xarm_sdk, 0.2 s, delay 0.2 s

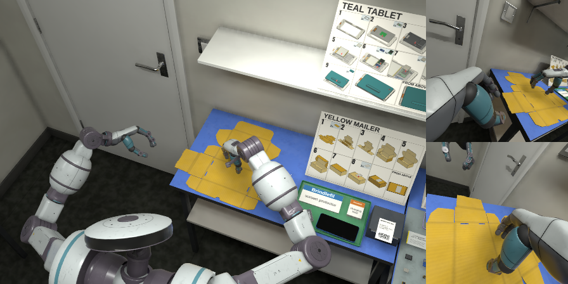R 793 -95 860, 1 0 -100, 69 72 1, 70, tips 21 12 154, 30 103 155, 6 104 155. L 725 277 899, -8 -78 -63, -99 14 -5, 42, tips 22 -27 153, 30 -89 155, 6 -90 154. Base. Camera -277 -493 2487, 56 25 -79, 34 -94 -6
right.set_servo_cartesian([792.6, -94.5, 859.8, 179.7, 0.6, 136.1])
right.set_gripper_position(503)
right.move_thumb(21.5, 12.3, 153.5)
right.move_index(30.1, 102.6, 154.5)
right.move_middle(5.7, 103.8, 154.7)
left.set_servo_cartesian([725.1, 277.1, 899.3, -175.4, -51.0, -101.5])
left.set_gripper_position(302)
left.move_thumb(21.6, -26.6, 153.2)
left.move_index(29.6, -88.6, 154.6)
left.move_middle(6.0, -90.1, 154.3)
base.move(0.0, 0.0, 0.0)

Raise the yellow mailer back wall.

right.set_servo_cartesian([766.9, -44.7, 863.2, 179.9, -0.1, 151.4])
right.set_gripper_position(506)
right.move_thumb(21.6, 12.3, 153.6)
right.move_index(30.1, 102.8, 154.6)
right.move_middle(5.7, 103.9, 154.6)
left.set_servo_cartesian([742.9, 270.3, 885.7, -197.0, -55.7, -78.1])
left.set_gripper_position(322)
left.move_thumb(21.7, -25.2, 153.6)
left.move_index(29.6, -90.3, 154.8)
left.move_middle(6.0, -90.5, 154.4)
base.move(0.0, 0.1, 0.0)
